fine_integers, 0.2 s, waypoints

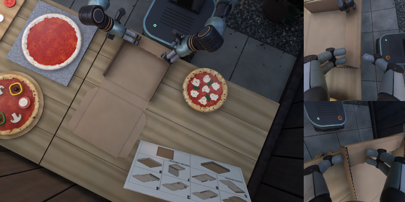R 489 -68 27, -23 50 -83, 18 87 47, 50, tips 0 -34 131, 12 33 132, -12 34 132. L 485 99 59, 13 -56 -82, -98 6 -19, 35, tips 0 27 130, 12 -26 131, -12 -25 131. Base. Camera 853 206 1086, -14 -7 -99, -44 90 0
48917,-6753,2663,-1655,-27672,-7329,4973,0,-3365,13097,1152,3258,13189,-1151,3379,13248,48488,9947,5925,18241,-20615,7571,3522,0,2691,12971,1151,-2568,13098,-1152,-2514,13101,0,0,0

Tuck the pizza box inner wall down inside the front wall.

48832,-6771,2507,-1651,-27649,-7267,4877,0,-3372,13087,1152,3281,13197,-1151,3080,13149,48532,8230,5753,17944,-20571,8139,3569,0,2688,12973,1151,-2570,13105,-1152,-2553,13134,2,-2,-2
